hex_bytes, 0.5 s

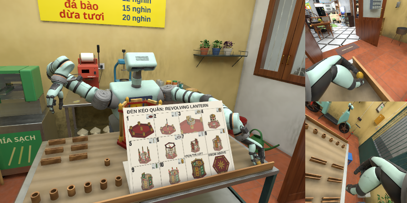R -413 307 736, 0 100 1, -22 0 -98, 20, tips 12 17 104, 13 62 105, 6 36 62. L 463 484 631, -3 79 -62, -98 -14 -13, 4, tips 13 -28 104, 13 -52 105, 6 -37 58. Base. Camera 510, 1 33 94, 100 -3 0

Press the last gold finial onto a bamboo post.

800800800800800800C038008008008008008008008008008368176DA800800800FFF8008008008008008008017FE7DA800800800
